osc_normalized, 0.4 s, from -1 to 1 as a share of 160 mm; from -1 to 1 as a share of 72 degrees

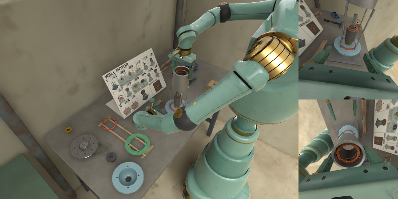R 379 78 326, 0 0 -100, 100 -4 0, 89. L 390 198 133, -6 -91 -40, -100 7 0, 100. Base. Camera 2 835 952, 44 -56 -70, -79 -61 -1

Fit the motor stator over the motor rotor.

[-0.004, -0.002, -0.184, 0.000, 0.000, 0.000, -0.44, 0.000, 0.000, 0.000, 0.000, 0.000, 0.000, -0.81, 0.000, 0.000, 0.000]
